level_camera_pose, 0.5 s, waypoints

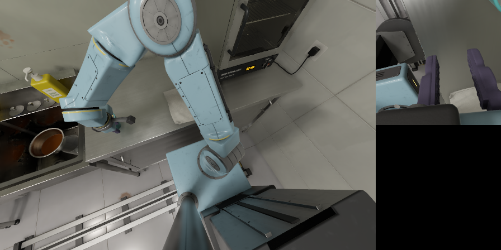R -302 487 218, -3 99 11, -35 -11 93, 31. Camera 608, 0 90 45, 100 0 0
R424622304497599511465489593031

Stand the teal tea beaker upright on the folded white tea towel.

R411624312
